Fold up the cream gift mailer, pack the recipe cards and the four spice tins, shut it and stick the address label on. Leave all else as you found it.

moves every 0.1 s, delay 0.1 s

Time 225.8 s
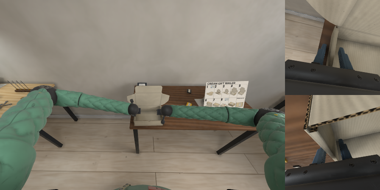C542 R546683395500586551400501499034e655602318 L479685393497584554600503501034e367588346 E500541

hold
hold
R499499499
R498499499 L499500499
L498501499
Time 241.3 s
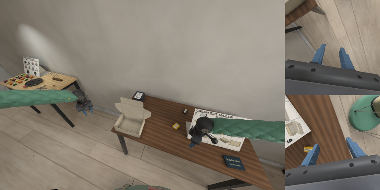C541 R585675329503600498451500413074e689571272 L382673387504600502413504450039e317555295 E500541

L492498504500502500500 B501483508
L492499504 B502483508
L493498505500501500500 B502484508
L492499505501501500500e504499508 B501483508
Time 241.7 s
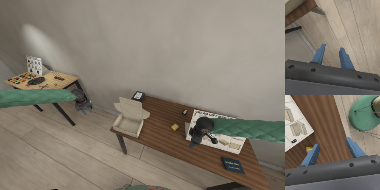C541 R585675329503600498451500413074e690571273 L378673390504600502412504452039e317555295 E500541

L493498504501502500500 B501483508
L493498503 B502483508
L493498504500501501500 B501484507
L493498505500502501500 B501485507
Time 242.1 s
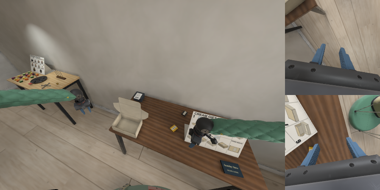C541 R585677329503600498451500413074e689571273 L375674392504600502411504454039e317555295 E500541

L493498504500502500500 B501484508
L493499504 B501485507
L494499504500501500500 B501485507
L493499504500502500500 B502485507
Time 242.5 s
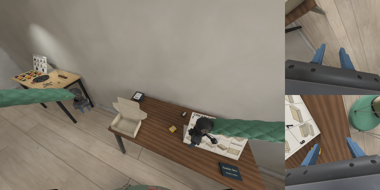C541 R585676329503600498451500413074e689571273 L372674394504600502410504456039e318555295 E500541

L494498504 B502485507
L494498504500501500500 B501486507
L494499503500501500500 B501486507
L494498503500501500500 B501486506
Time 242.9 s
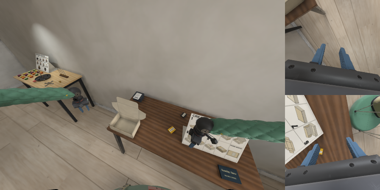C542 R585676329503600498451500413074e689571273 L369674396504600502409504458039e318556295 E500541

L494498504500502500500 B501486506
L495498504 B501487506
L495499503501501500500 B501487506
L495499503501501500500 B501487506
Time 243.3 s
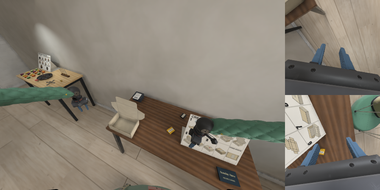C541 R585676329503600498451500413074e689571273 L367674399504600502409504460039e318556296 E500541

L495499503500501500500 B501488506
L496498503 B501488506
L494498503500501501500 B501488506
L495498503 B501489505
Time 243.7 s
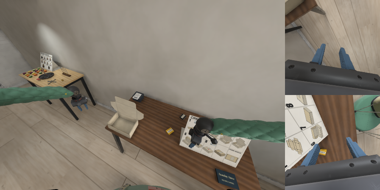C541 R586676329503600498451500413074e689571273 L365674400504600502408504461039e318556297 E500541

L496498503500501500500 B501489505
L496499503 B501489505
L496498503500501500500e506498509 B501490505
L496498503 B500490505
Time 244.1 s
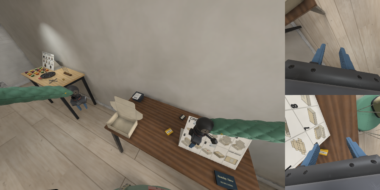C541 R585676329503600498451500413074e689571272 L363674402504600502408504462039e319556298 E500541

L495498502500501500500 B500490505
L497497502 B501491504
L497498502501501500500 B501491504
L497499502 B501492504
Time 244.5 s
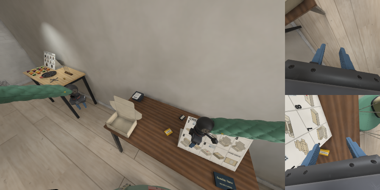C541 R585675329503600498451500413074e689571272 L361673404504600502407504463039e319555298 E500541

L497499502500501500500 B501492504
L497498502 B500492503
L498498502500501500500 B500493503
L498498501 B501493503
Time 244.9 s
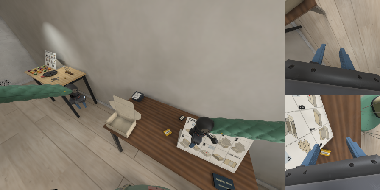C542 R585675329503600498451500413074e689571272 L360673405504600502407504465039e319555298 E500541

L497498501 B501494503
L498499501500501500500 B500494503
L498499501 B500494503
B501495503
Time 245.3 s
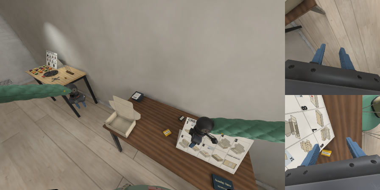C541 R586675329503600498451500413074e689571272 L359673406504600502406505466039e319555299 E500541

L499498500 B501496502
L498498501 B500496502
L498498501 B500496502
L499498500500501501500 B500496501
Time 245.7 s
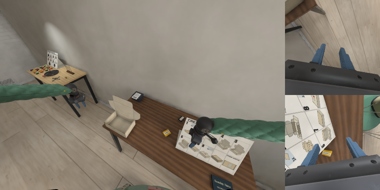C542 R585675329503600498451500413074e689571272 L358673407504600502406505466039e319555299 E500541

B500497501
L500498500 B500498502
B500498501
L499499499
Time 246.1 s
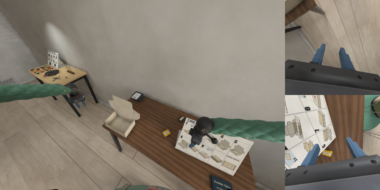C541 R585675329503600498451500413074e689571272 L357673407503600502406504467039e319555300 E500541

B500499501
hold
L500498499
hold
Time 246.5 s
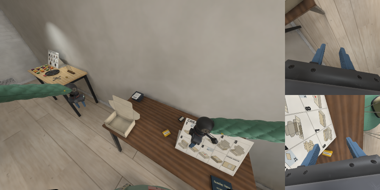C541 R585675329503600498451500413074e689571272 L357673407503600502406504467039e319555300 E500541

hold
R508504490500499500504
R516509481500498500508
R524515472500498500500
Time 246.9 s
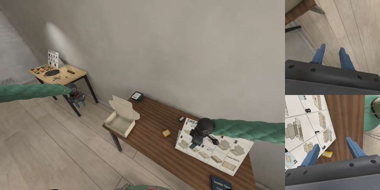C542 R589677325503600498452500412076e690570266 L357673407503600502406504467039e320555300 E500541

R528518467500497500511
R531521464500496500500
R531521465500496500504
R530520466500497500500
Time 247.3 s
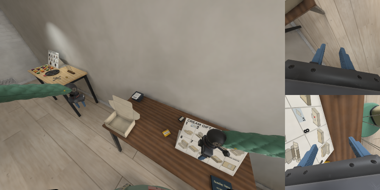C541 R601686311503600498456500410091e693567251 L357673408503600502406504467039e319555301 E500541

R529519465500497500505
R529519465500497500500
R529519466500497500504
R529520466500497500500
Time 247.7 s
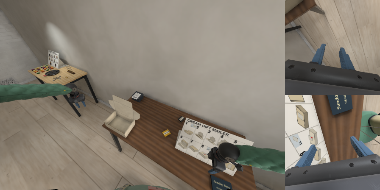C541 R613695296503600498461500408100e695563236 L357673408503600502406504467039e319555301 E500541

R529520466500497500504
R530520466500496500500
R530521467500496500500e499494482 Le502502506
R526527470
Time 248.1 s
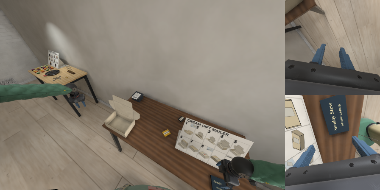C541 R626704282503600498466499406104e694558226 L357673408503600502406504467039e319555301 E500541

R522534476501499500500
R514540484500499500500
R508541492500499500505
R503535497
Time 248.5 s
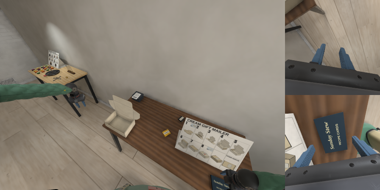C541 R632721276503600499467500406104e694563235 L357673408503600502406504467039e319555302 E500541

R501523499
R500510499500500500497
R499502499
hold
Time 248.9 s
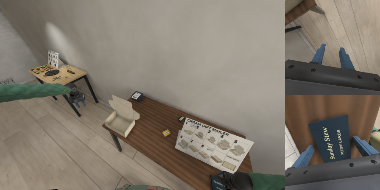C541 R633727275503600499467500405106e694568239 L357673408503600502406504467039e319555300 E500541

hold
hold
hold
hold
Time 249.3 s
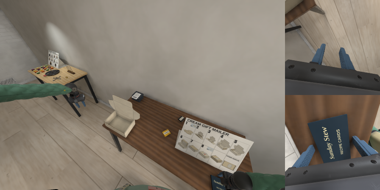C541 R633727275503600499467500405106e694568240 L357673408503600502406504467039e319555301 E500541

hold
R501499499
R502499498
hold
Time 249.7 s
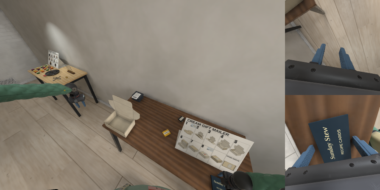C541 R633727275503600499467500405106e694567240 L357673408503600502406504467039e319555301 E500541

R500499499
hold
hold
R500499499500500499494
hold
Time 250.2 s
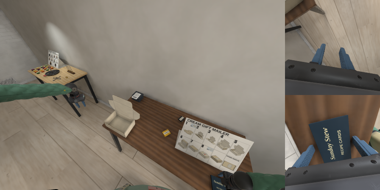C541 R633727275503600499467500405106e694568240 L357673408503600502406504467039e319555301 E500541

hold
R499499499500501500494
hold
R500499499500500500494
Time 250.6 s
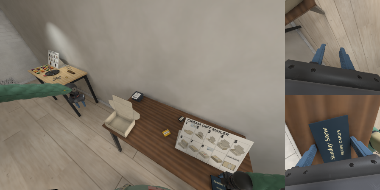C541 R633727275504600498467500406094e694568240 L357673408503600502406504467039e319555301 E500541

hold
R500499499500500500494
hold
R499499499500500500494
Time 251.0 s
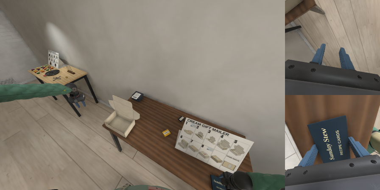C541 R633727275504600498467499406084e694568240 L357673408503600502406504467039e319555301 E500541

hold
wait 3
R500486499
R499471501
R489463506501498500500
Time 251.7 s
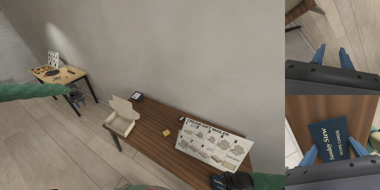C541 R633722275504600498467499406084e694564235 L357673408503600502406504467039e319555301 E500541

R477462513501495500500
R466468520500493500500
R459474526500492500500
R456479528500492500500
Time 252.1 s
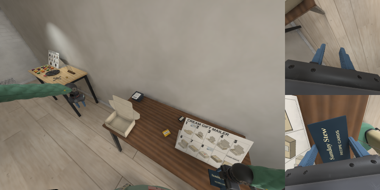C541 R620708284504600499476500403084e695563235 L357672408503600502406504467039e320555302 E500541

R455481526500492500500
R454485524500491500500
R453489523500490501500
R450491524500489501500
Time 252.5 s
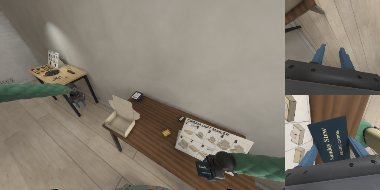C541 R599701295504600499489500401084e693572250 L357673408503600502406504467039e319555301 E500541

R452494524500488500500
R450496525500488500500
R450497525500489500500
R451497525500489500500e474527560
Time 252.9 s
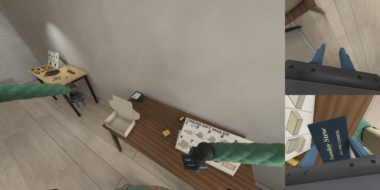C541 R578700305504600500507499400084e686585273 L357673408503600502406504467039e319555301 E500541

R453496525501488500500e472523558
R454495524501488501500e470521555
R452495524500489501500e466521557
R452496525500489500500e462518556
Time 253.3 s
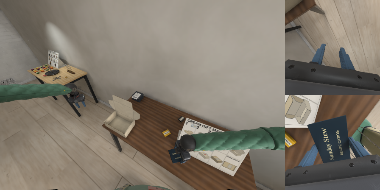C542 R557698316503600501524500403084e674594296 L357673407503600502406504467039e319555300 E500541

R453497525500488500500e459516554
R454497525501488500500e459513550
R452497525501489501500e457512548
R453496524500489500500e456508545
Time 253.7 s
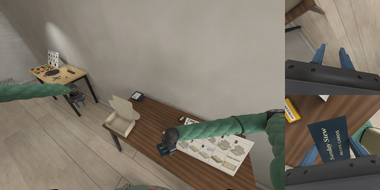C542 R536698326504600502540500408084e657601317 L358673407503600502406504467039e320555299 E500541

R451495524500488500500e453507544
R452496524500488500500e452505541
R455498524500489501500e454504537
R452497525501489501500e451503536
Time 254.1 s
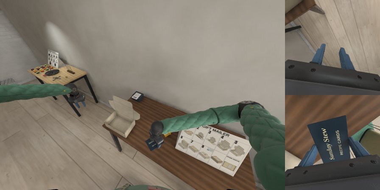C542 R515697336503600502556500417084e638603335 L358673407503600502406504467039e320555299 E500541

R450496525501489500500
R451496525500489500500
R453497526500489501500
R454497527501490501500
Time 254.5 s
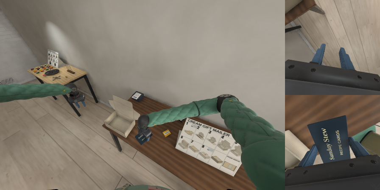C542 R493696347503600502569500427084e617604347 L358673407503600502406504467039e320555299 E500541

R455497528501492500500
R457498529500493500500
R456499530500493501500
R455500530501494501500
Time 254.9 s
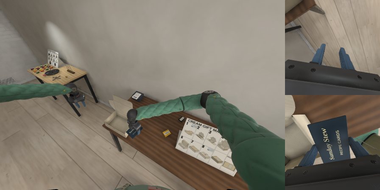C542 R474696360503600502577499436084e598604355 L358673406503600502406504467039e320554299 E500541

R455500530501494500500
R455501530501494500500
R455502531501494501500
R456502531500494501500
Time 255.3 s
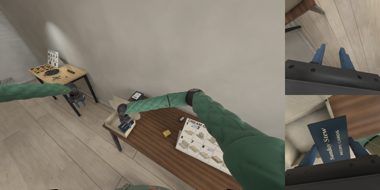C542 R454697373503600503582500443084e578604359 L359673406503600502406504467039e321554298 E500541

R457502531500494500500
R457501531501494500500
R459501529501494501500
R468500522501496501500
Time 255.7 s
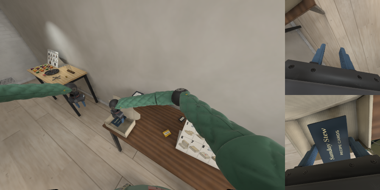C542 R435699386502600503587499451084e557605360 L359673406503600502406504467039e321554298 E500541

R481499512501497500500
R492499505
hold
hold
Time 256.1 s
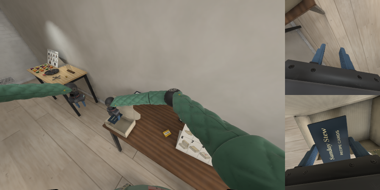C542 R430699390502600504588500453084e551605359 L360673406503600502406504467039e321554298 E500541

R502498499
hold
hold
R501498499
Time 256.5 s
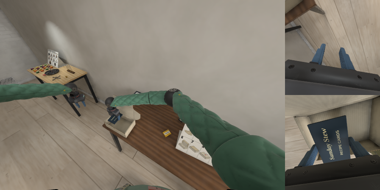C542 R430699390502600504588500453084e551605360 L359673406503600502406504467039e321554298 E500541

hold
hold
R501508500
R501520501
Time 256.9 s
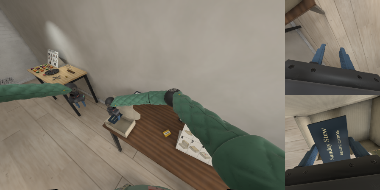C542 R430701390502600504588500453084e550606359 L359673406503600502406504467039e321554298 E500541

R500531501
R499536501
R500541499
R502540499
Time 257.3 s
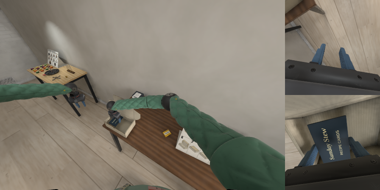C542 R429716391502600503588499453084e545614355 L359673406503600502406504467039e321554298 E500541

R502531499
R501517499
R501507499
R501501499
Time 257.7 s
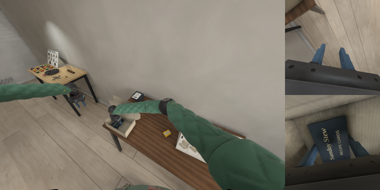C542 R430726391502600504588500453084e543619352 L359673406503600502406504467039e321554298 E500541

hold
hold
R501499499500500500514
R501499499500500500510
hold
